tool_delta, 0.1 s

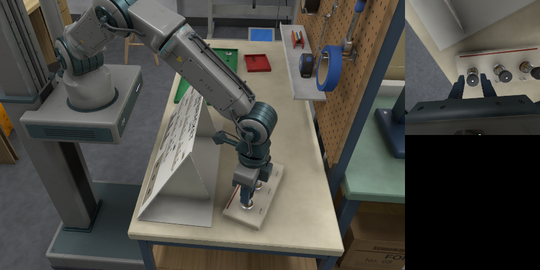R 105 648 513, 0 100 0, 46 0 89, 35. Base. Camera 1546, -1 66 75, 100 1 0

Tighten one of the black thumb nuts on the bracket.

R500500500500500441500 B500500500
